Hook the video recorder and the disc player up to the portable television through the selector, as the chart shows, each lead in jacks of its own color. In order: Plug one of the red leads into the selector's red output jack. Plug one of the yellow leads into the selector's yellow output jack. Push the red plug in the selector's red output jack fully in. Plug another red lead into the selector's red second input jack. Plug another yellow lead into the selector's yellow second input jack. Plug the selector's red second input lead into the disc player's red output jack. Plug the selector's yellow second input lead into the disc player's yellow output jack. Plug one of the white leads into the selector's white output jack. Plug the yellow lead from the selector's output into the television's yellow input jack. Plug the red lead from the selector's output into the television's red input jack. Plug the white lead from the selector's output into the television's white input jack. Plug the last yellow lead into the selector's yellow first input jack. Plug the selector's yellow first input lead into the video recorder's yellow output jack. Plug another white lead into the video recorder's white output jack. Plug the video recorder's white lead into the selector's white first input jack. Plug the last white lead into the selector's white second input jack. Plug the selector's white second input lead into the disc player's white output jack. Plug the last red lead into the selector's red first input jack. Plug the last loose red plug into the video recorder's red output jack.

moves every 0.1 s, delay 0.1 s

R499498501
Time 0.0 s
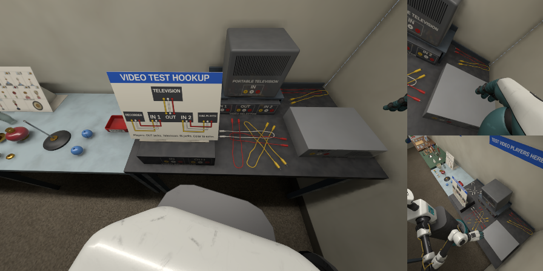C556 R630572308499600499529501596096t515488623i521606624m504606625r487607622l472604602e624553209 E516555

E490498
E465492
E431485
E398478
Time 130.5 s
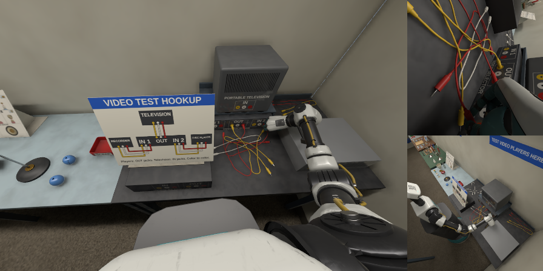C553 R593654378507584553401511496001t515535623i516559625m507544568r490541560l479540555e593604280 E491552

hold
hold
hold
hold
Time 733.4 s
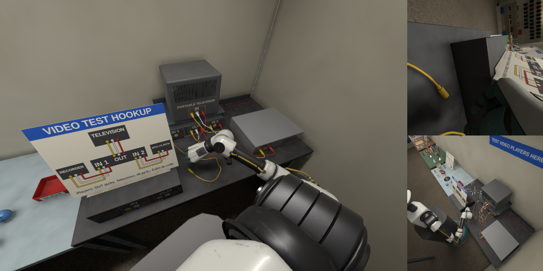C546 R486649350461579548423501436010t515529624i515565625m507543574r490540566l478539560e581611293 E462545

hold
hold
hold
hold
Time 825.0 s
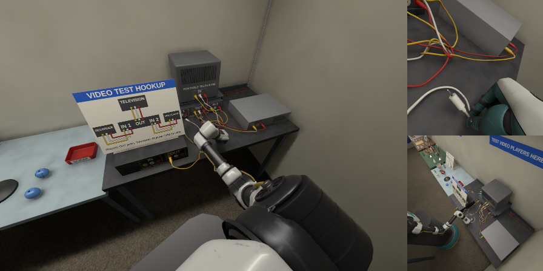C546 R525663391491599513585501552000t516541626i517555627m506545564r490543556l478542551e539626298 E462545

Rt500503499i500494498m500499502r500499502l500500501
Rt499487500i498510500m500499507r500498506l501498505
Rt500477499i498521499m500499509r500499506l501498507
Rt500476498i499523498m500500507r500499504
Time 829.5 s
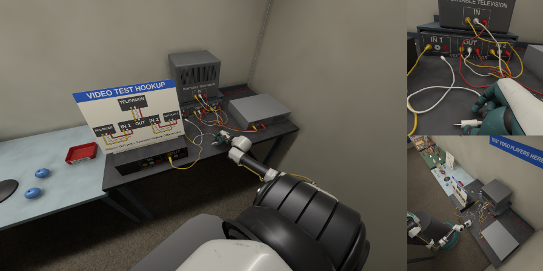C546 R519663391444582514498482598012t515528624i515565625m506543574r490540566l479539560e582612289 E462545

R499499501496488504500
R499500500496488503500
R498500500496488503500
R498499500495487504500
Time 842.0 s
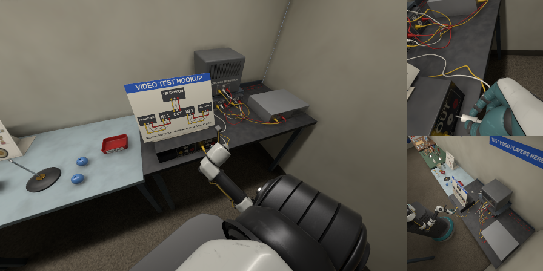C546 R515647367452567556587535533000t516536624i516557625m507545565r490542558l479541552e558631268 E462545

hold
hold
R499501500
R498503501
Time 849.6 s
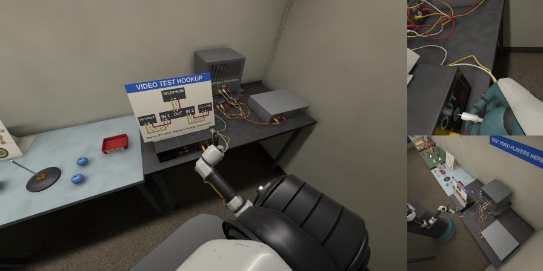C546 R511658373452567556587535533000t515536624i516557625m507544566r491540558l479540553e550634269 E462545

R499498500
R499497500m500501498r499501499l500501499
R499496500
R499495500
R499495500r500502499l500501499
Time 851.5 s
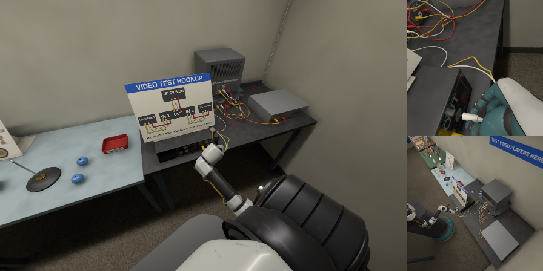C546 R511657373452568556588535533000t515536624i516558625m507545563r490543556l478542551e550634270 E462545

hold
R498499502
R498499503
R498499503
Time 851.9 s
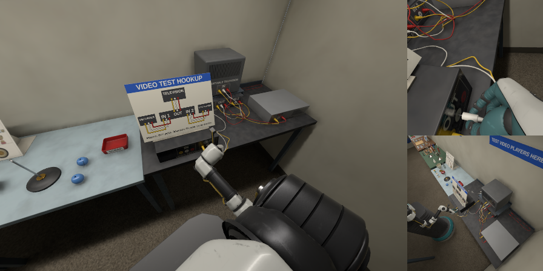C546 R511657373452568556588535533000t515536624i517558625m507545563r490543556l478542551e550634271 E462545

R498499502
R498498501
hold
hold
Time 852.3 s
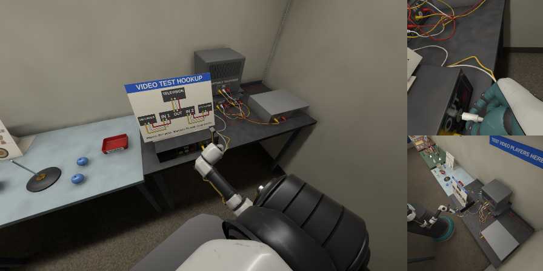C546 R510657374452568556588535533000t515536624i517558625m507545563r490543556l478542551e550634271 E462545

hold
R498499502
R497499503
R497499504
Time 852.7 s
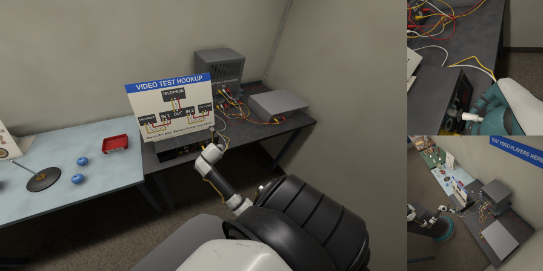C546 R510657374452568556588535533000t514537624i517558625m507545563r490543556l478542551e550634271 E462545

R497499505
R497499505
R497498506
hold
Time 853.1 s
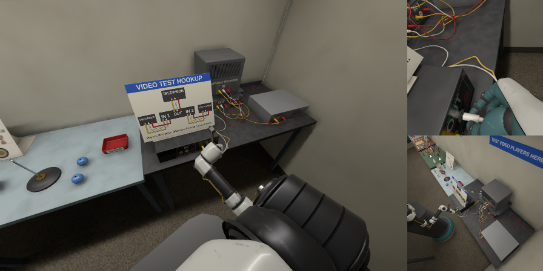C546 R510657375452568555588535533000t513537623i516558625m507545563r490543556l478542551e549634273 E462545

hold
hold
hold
hold
R496499503t505516494i503483493
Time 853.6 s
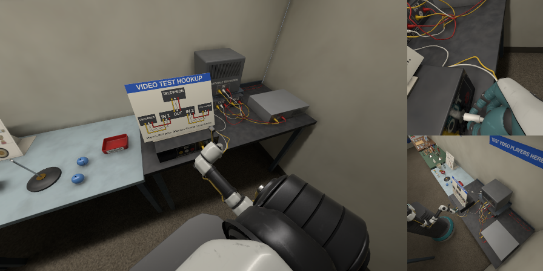C546 R510657376452568555588535533000t512537623i516557625m507545563r490543556l478542551e549634273 E462545

hold
R495498504
hold
R495497505
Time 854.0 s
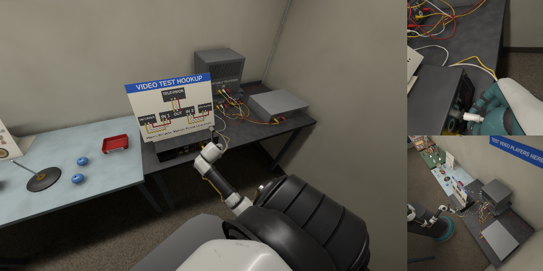C546 R510657376452568555588535533000t512538623i518558625m507545563r490543556l478542551e548634273 E462545

R495498505
hold
hold
hold
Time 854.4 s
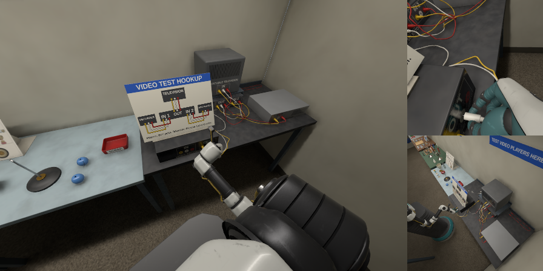C546 R509657376452568555588535532000t512538623i518558625m507545563r490543556l478542551e548634273 E462545

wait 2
R495497505500502500500
R494497505499505499500
R494497504498507499500
R495498503498507499500
R496498503498507500500
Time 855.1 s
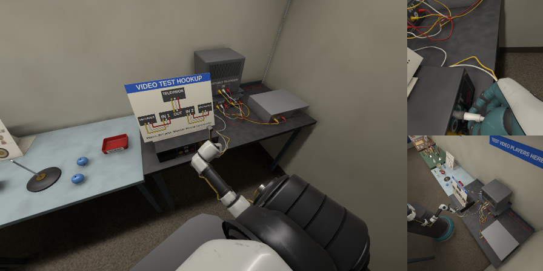C546 R509657376456570557590535527000t512538623i518558625m507545563r490543556l478542551e544634274 E462545

R497497502499506499500
R497497502499504499500
R497498502
hold
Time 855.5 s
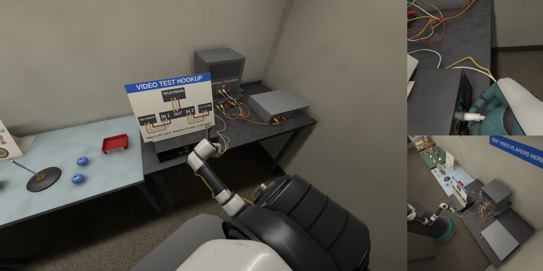C546 R509657376462572558592534518000t511538622i518558625m507545563r490543556l478542551e540635275 E462545

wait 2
R498498501
R499498500
R499499499
R500499498
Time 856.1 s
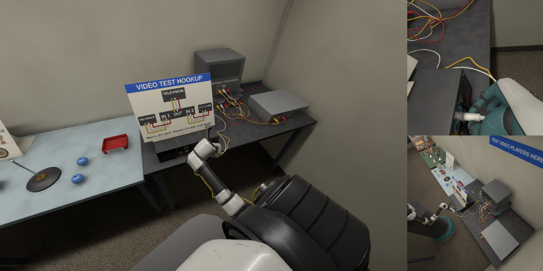C546 R509657376462572558592535518000t512538623i518558625m507545563r490543556l478542551e540635275 E462545

hold
R500499497t504512496i500485494
Rt504506499i499490497m500500499
Rt503504499i499492497
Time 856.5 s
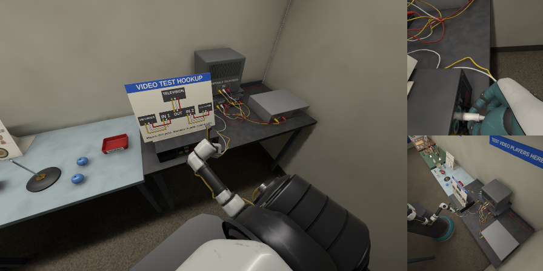C546 R509657375462571559592535518000t512538623i517558625m507545563r490543556l478542551e540635274 E462545

Rt504507498i501490497
R500499498t504510497i502488496
Rt503512496i502486495
Rt503511497i502487496
R500498498t503509497i501489496
Rt503511497i502487496
R500498497t502510497i501489496
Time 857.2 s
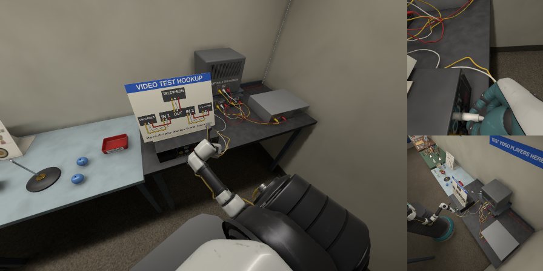C546 R510657375462571558592535518000t513537623i517557626m507545562r490543556l478542551e540635274 E462545

Rt503512496i502487495
Rt503514496i502485494
R501498497t503516495i502483493
Rt503517494i502481492
hold
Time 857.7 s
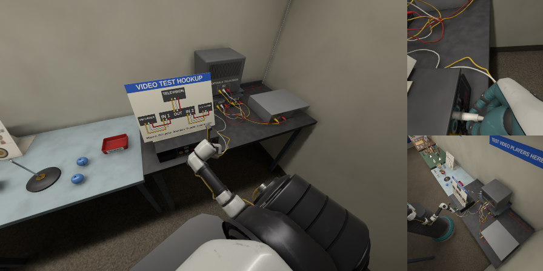C546 R510657375462571558592535518000t514537624i516557625m507545562r490543556l478542551e540635274 E462545

Rt503517494
hold
R500498499
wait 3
R500498499
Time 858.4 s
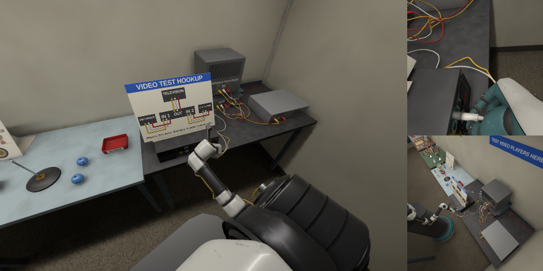C546 R510657375462572558592535518000t514537624i516556625m507545562r490543556l478542551e540635274 E462545

hold
hold
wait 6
Rt503516494i503484493m500500501l500500501
Rt502507498i501492497m500500504r500500503l500500503
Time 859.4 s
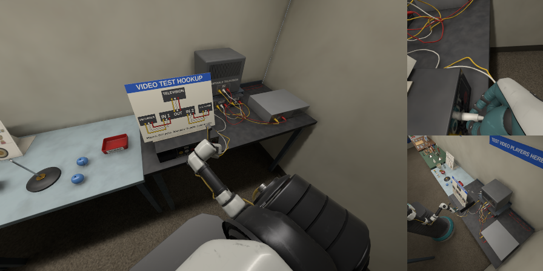C546 R510657375462572558592535518000t514537624i516556625m507545562r490543556l478542551e540635274 E462545

Rt502496500i500504500m500499508r500496505l501498507
Rt501492500i499508500r500497508l500498505
Rt501492501i499508500r500499507
Rm499500502l500500502
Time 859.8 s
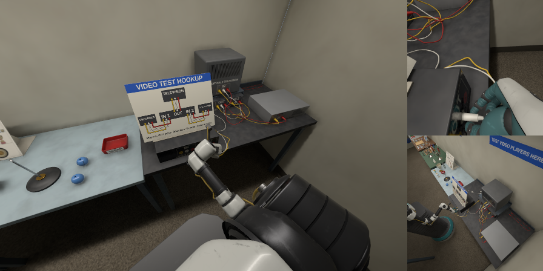C546 R510657375462572558592535518006t515532624i516562625m507544570r490540563l478540557e540635274 E462545

Ri500502500m499500502r500500502
Rt501500500m500500502
Ri500499500m500500502l500500501
Rm500500502
hold
Rm500500501l501499501
hold
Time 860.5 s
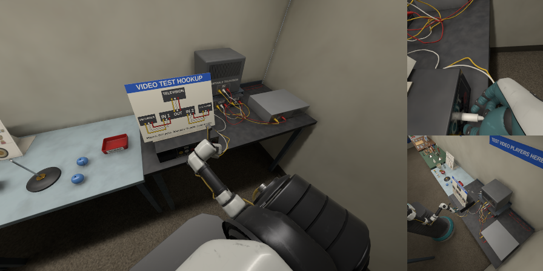C546 R510657375462572558592535518011t515529625i515565625m506544574r490540566l479539559e540635274 E462545

R499498499
R501492496
R504483492
R507473488
R508467487
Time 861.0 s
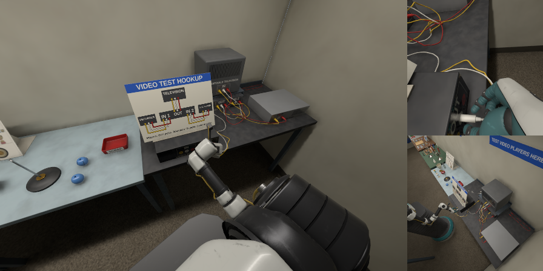C546 R511653373462572558592535518011t515529625i515565625m506544574r490540566l479539560e541635274 E462545

R507467488499496499500
R504471490498492497500
R500481493496487494500
R497489497495483492500
